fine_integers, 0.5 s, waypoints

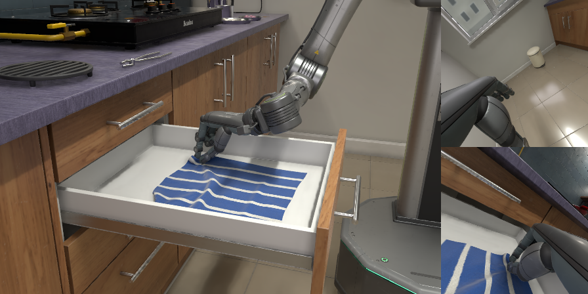R 375 -640 591, -5 -47 -88, -35 -82 45, 0, tips 18 46 148, 19 63 150, 7 52 86, -12 48 77, -25 47 70. L 728 265 913, 0 0 -100, -100 0 0, 114, tips 18 13 147, 25 -124 148, 5 -125 149, -15 -125 145, -33 -123 122. Camera 1328 -280 998, -89 -29 -35, -31 95 1
37469,-63966,59084,26067,-4931,565,0,1770,4564,14823,1939,6340,14994,720,5172,8643,-1154,4835,7678,-2495,4651,6959,72808,26547,91291,22207,-22218,-36,11420,1789,1260,14701,2509,-12410,14842,479,-12451,14910,-1495,-12533,14464,-3344,-12296,12239

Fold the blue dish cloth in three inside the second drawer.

37218,-64072,59121,26224,-4907,564,1423,1784,3159,14770,1769,7723,14878,720,5172,8801,-1153,4834,7835,-2496,4650,7072,72854,26565,91255,22213,-22220,-27,11420,1789,1260,14701,2510,-12410,14842,479,-12451,14910,-1495,-12533,14464,-3345,-12296,12239
